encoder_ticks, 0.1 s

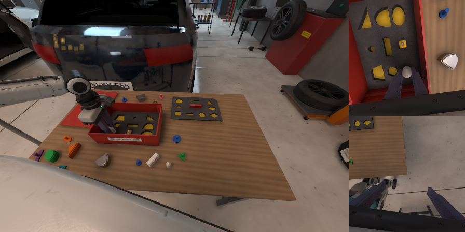R joints -7 114 33 110 -58 104 -148, 336 -380 333, 0 0 -100, 0 -100 0, 128. L joints 89 84 -103 115 84 -77 -43, 362 410 49, 0 0 -100, -97 -26 0, 26. Torso joints 376. Base. Head 17 49. Camera 144 23 522, 62 19 -76, 30 -96 0
1968,3340,2425,3301,1383,3227,368,128,3065,3001,874,3355,3005,1168,1555,26,376,0,0,2048,2243,2609

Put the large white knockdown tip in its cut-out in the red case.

1968,3340,2425,3301,1383,3227,369,128,3057,2999,870,3352,2999,1179,1556,0,376,0,0,2048,2242,2609
